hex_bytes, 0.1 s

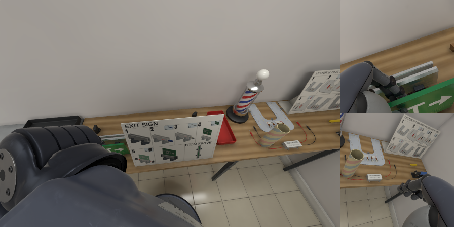R 546 337 51, 0 100 0, 56 0 83, 96, tips 15 -12 123, 21 106 124, 4 106 125, -13 107 122, -28 104 102. L -339 614 272, 43 90 5, 12 0 -99, 7, tips 15 -32 124, 24 -53 126, 6 -55 125, -10 -40 64, -21 -39 59. Base. Head 34 52. Camera 724, 0 79 62, 100 0 0

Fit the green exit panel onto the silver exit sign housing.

800800800800800800000800800800800800800800800800800800800800800800800800800800800800FFF80079D7DA7F78267EB7FC8247E08017F47D07FE8007D6800800800800800
